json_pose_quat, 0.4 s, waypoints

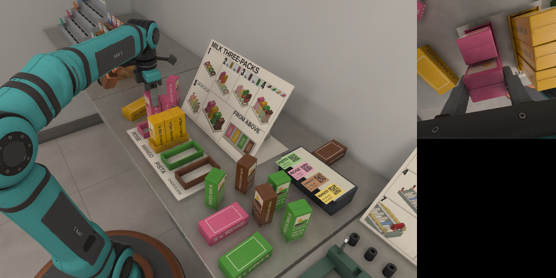R 389 286 141, 1 1 -100, -4 -100 -1, 49. Base. Camera 80 -555 694, 42 64 -64, 84 -54 0
{"arm": {"position": [0.389, 0.286, 0.141], "rotation": [0.003, -1.000, 0.021, -0.003], "gripper": 0.049}, "base": [0.000, 0.000, 0.000]}

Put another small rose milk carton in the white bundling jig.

{"arm": {"position": [0.391, 0.285, 0.129], "rotation": [0.002, -1.000, 0.013, -0.004], "gripper": 0.045}}
